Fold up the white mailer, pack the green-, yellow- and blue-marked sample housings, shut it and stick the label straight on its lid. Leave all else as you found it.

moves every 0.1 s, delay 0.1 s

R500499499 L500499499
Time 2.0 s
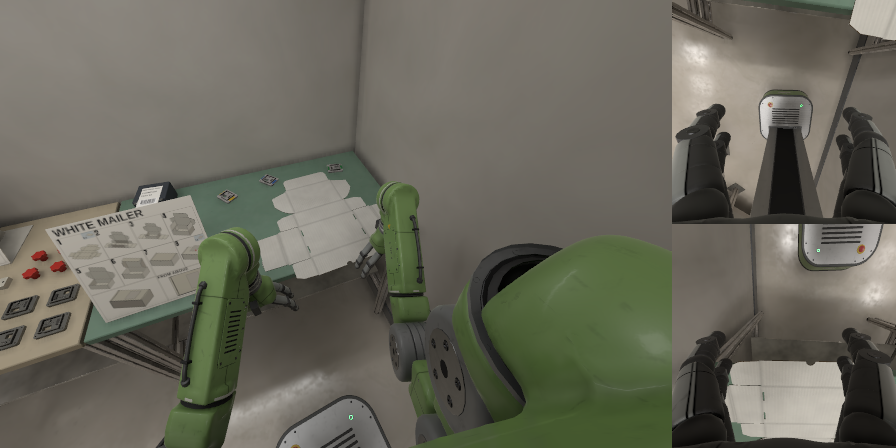C549 R536661351500600500410500456126t518426647i518574647m482574647r482426647e539626279 L457650306500600500590500544126t518574647i518426647m482426647r482574647e452614234 E474549

hold
R502501498500500498500
R506503497500500496500
R511506496499501493500
R516508495499501490500
R520510494499500487500
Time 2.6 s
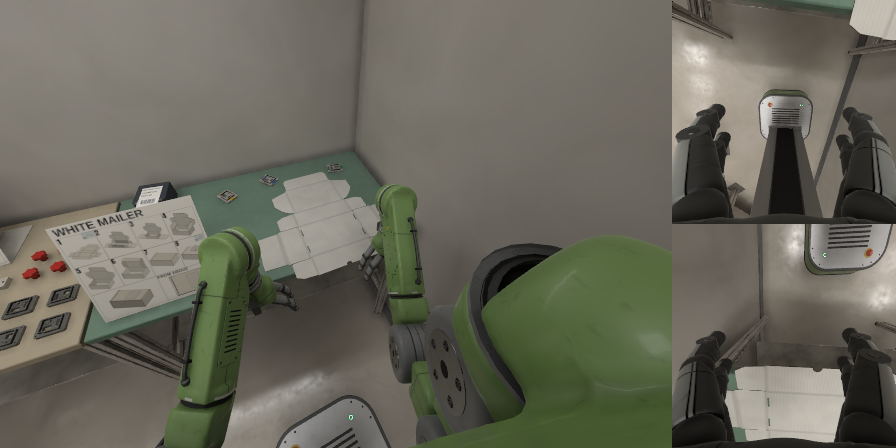C549 R540664350510600499410508457126t518426647i518574647m482574647r482426647e539627278 L457650306500600500590500544126t518574647i518426647m482426647r482574647e452614234 E474549

R524510493499500484500
R529510492498500481500
R533508491498500478500
R536504490498499475500
R538500489498498472500
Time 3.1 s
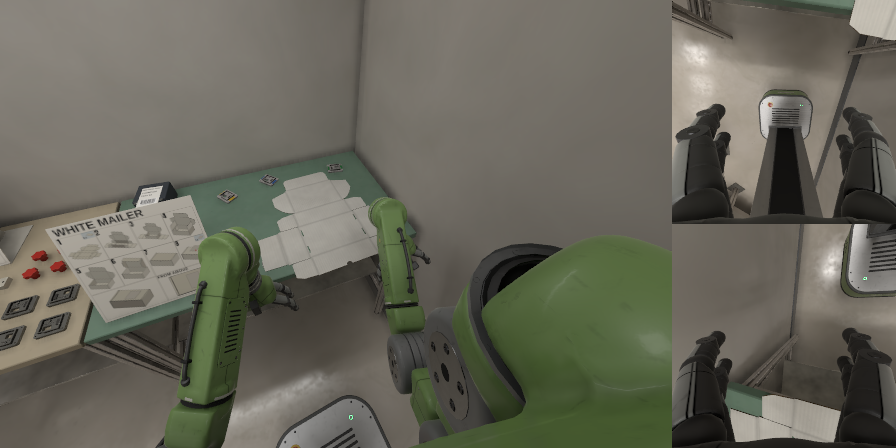C549 R557668346543590496418537456126t518426647i518574647m482574647r482426647e538630274 L457650306500600500590500544126t518574647i518426647m482426647r482574647e452614234 E474549

R539494489497497469500
R539487490497495466500
R536479492497493464500e500512486 Le500499500
R532471495496490461500
R523462499495487457500
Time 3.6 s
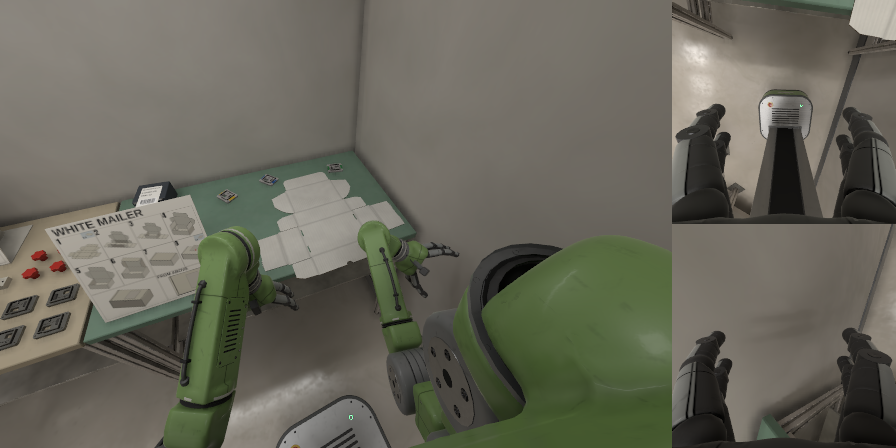C549 R578658342587549499458573446126t518426647i518574647m482574647r482426647e539633268 L457649306500600500590500544126t518574647i518426647m482426647r482574647e452613234 E474549

R510453506494482453500
R493449514492477451500e505511479 Le500499500
R474452522488474453500e506510479
R456461528484473456500e507509481
R443474532481472459500e507508483 Le500500500
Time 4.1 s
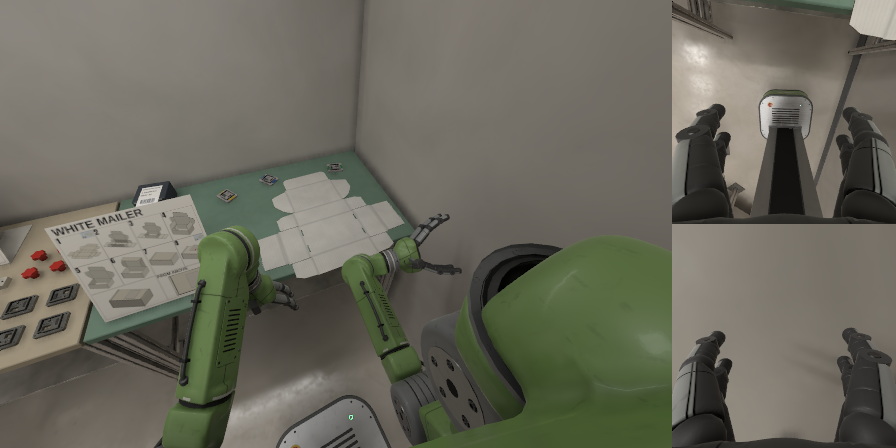C549 R571632353590476536543562434126t518426647i518574647m482574647r482426647e541638258 L457649306500600500590500544126t518574647i518426647m482426647r482574647e452613234 E474549

R434487533479472462500e508506485
R427500532477473463500e508505486
R422511528476473465500e508505488 Le500500500
R419520523476473465500e509503489
R417527516477473465500e508502491
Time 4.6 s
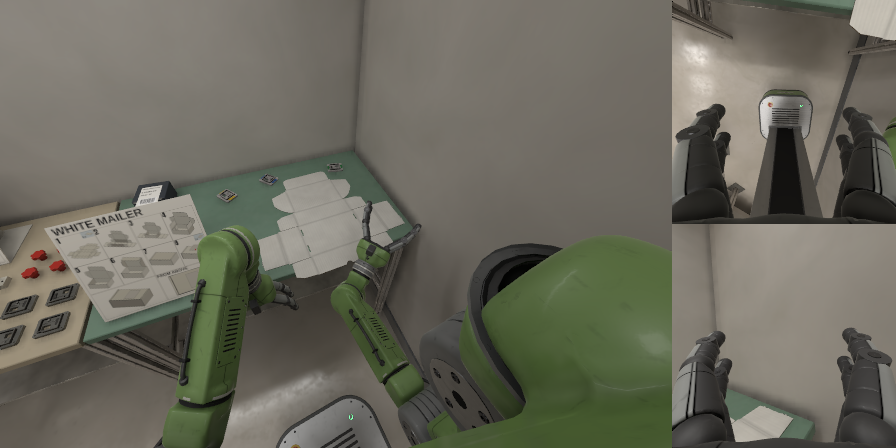C549 R532633370538459583589493456126t518426647i518574647m482574647r482426647e545641253 L457649306500600500590500544126t518574647i518426647m482426647r482574647e452613234 E474549

R417533509479473465500e508503492
R419534502482473466500e507503494 Le500500500
R424532497485473467500e505501495
R431529493487473468500e503500497
R438523491490474470500e500501499
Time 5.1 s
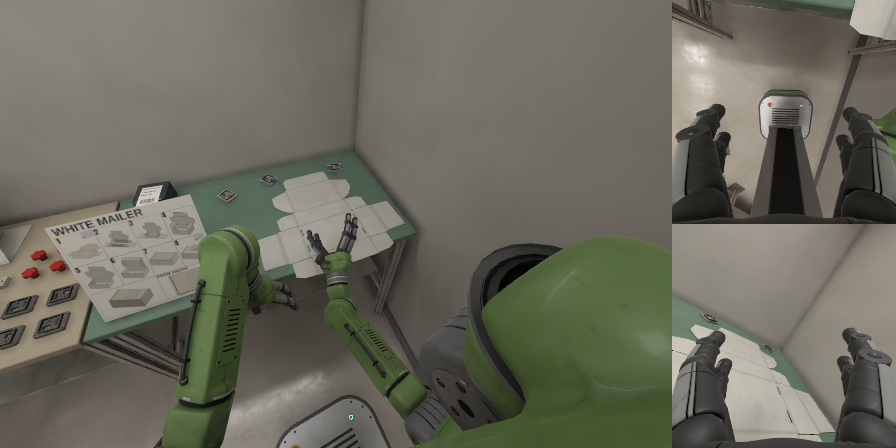C549 R490650372477482596575434506126t518426647i518574647m482574647r482426647e547642251 L457649306500600500590500544126t518574647i518426647m482426647r482574647e452613234 E474549

R446516491493476472500e498500502
R454510492495476474500
R461505493496477475500 L500500499
R469502492498478475500e493497507
R475500491500479476500e493497508
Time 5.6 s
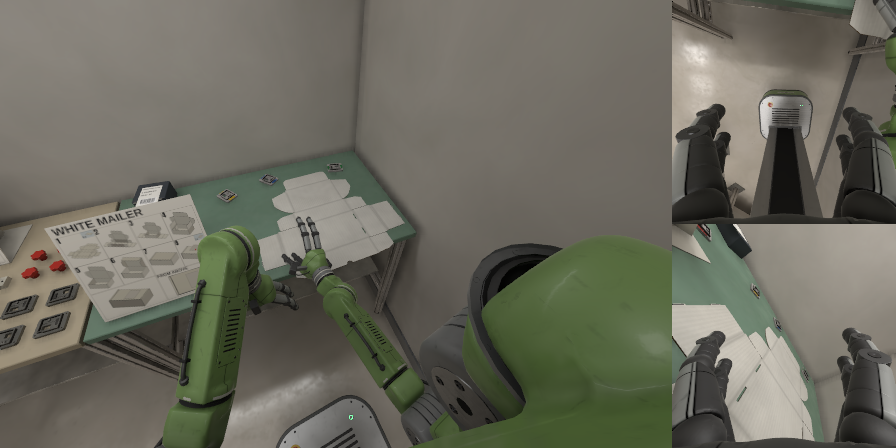C549 R466658368440510579529410533126t518426647i518574647m482574647r482426647e545642253 L457649306500600500590500544126t518574647i518426647m482426647r482574647e452614234 E474549

R480499489501479477500e493498509
R487501487501479477500e493499509
R493501486501479477500e493498510
R498501485502480477500e494498510
R504502485503480477500e494498510
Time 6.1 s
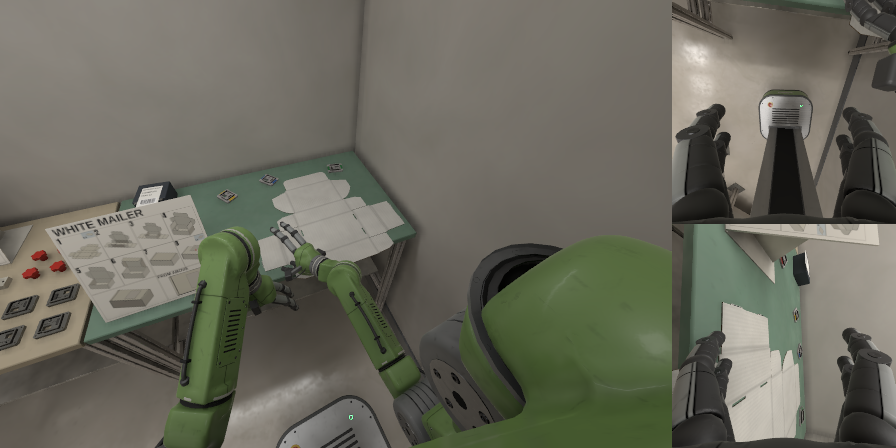C549 R460660361425537555478408532126t518426647i518574647m482574647r482426647e542641257 L457650306500600500590500544126t518574647i518426647m482426647r482574647e452614234 E474549

R509503486503480477500e494498511
R514502487503481478500e495498511
R519503487503482478500e495497510
R522502488504483478500e496497510
R525501490504483478500e496496511
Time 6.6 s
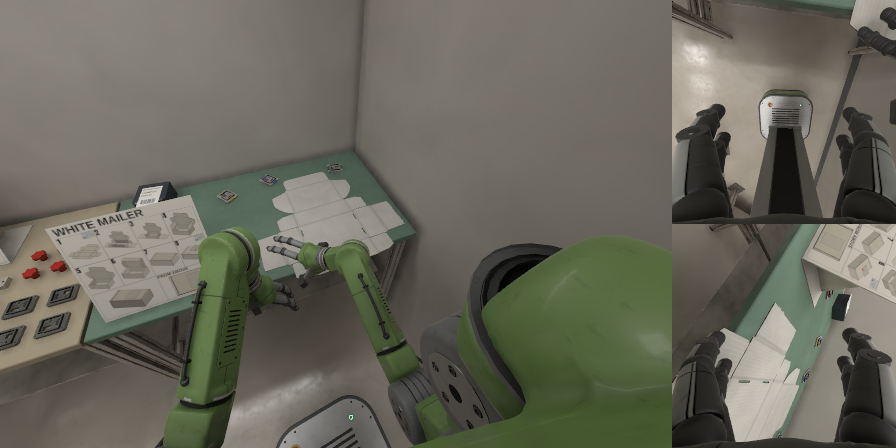C549 R468663353430563534437424512126t518426647i518574647m482574647r482426647e540640261 L457650306500600500590500544126t518574647i518426647m482426647r482574647e452614234 E474549

R527501491503484479500e496496511
R529499493503485480500e496496512
R530498496503485480500
R530496499503486480500
R530494502503487480500
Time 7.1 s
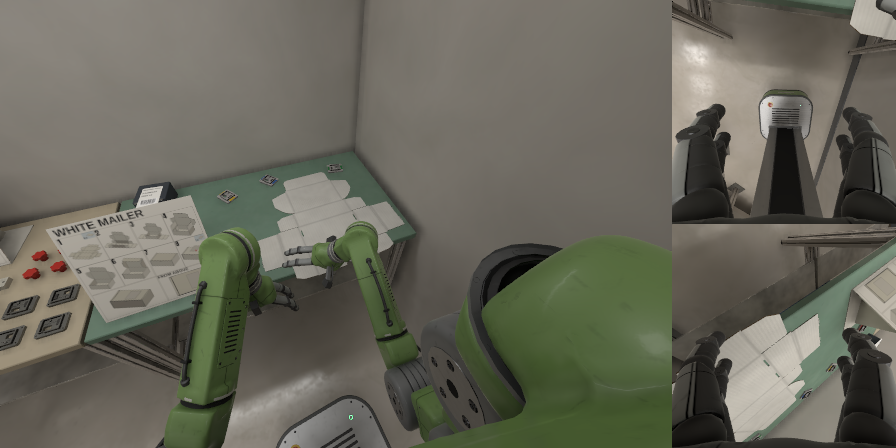C549 R483665350449583523414451488126t518426647i518574647m482574647r482426647e538638267 L457650306500600500590500544126t518574647i518426647m482426647r482574647e452614234 E474549

R528492504503488481500
R526490506503489482500
R524488508503490482500
R522485510502490483500
R519484511502491484500
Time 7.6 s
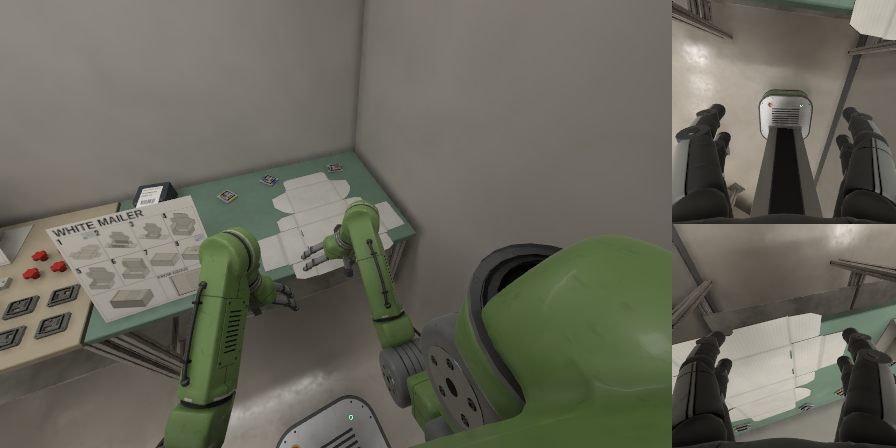C549 R497660353474595520407481468126t518426647i518574647m482574647r482426647e535634275 L457650306500600500590500544126t518574647i518426647m482426647r482574647e452614234 E474549

R517483511502493486500
R514484509502494488500
R511484507501495490500
R509487505501496491500
R507489504501497493500
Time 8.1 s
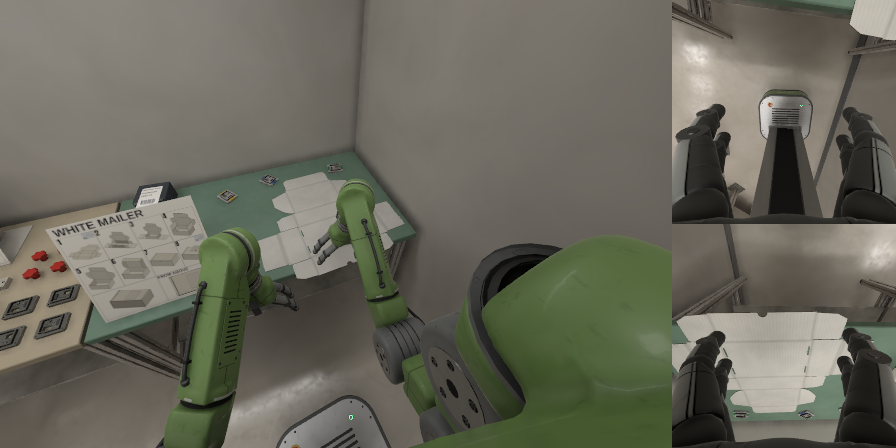C549 R505653358492598520409501458126t518426647i518574647m482574647r482426647e533628282 L457650306500600500590500544126t518574647i518426647m482426647r482574647e452614234 E474549

R505492502501498495500
R503495501
hold
R500499499e500495499 Le500501501
hold
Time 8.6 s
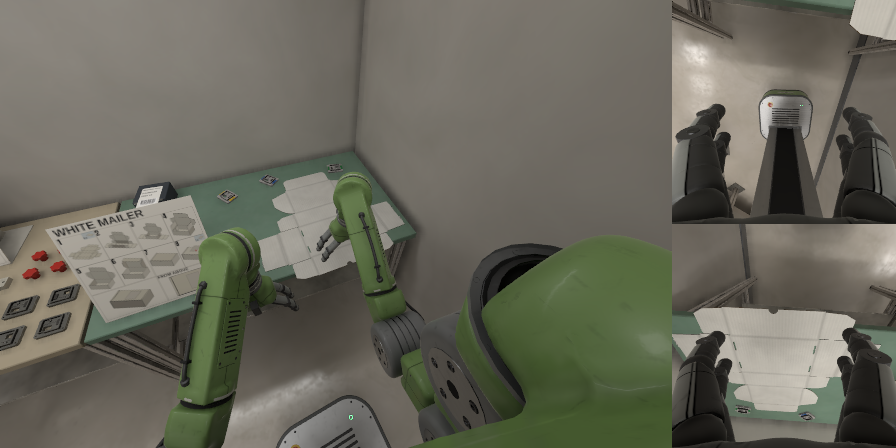C549 R507651359495598521410505456126t518426647i518574647m482574647r482426647e532627283 L457650306500600500590500544126t518574647i518426647m482426647r482574647e452615234 E474549

hold
hold
hold
L500501499501500501500
L500503499501500503500
L500504498502500504500
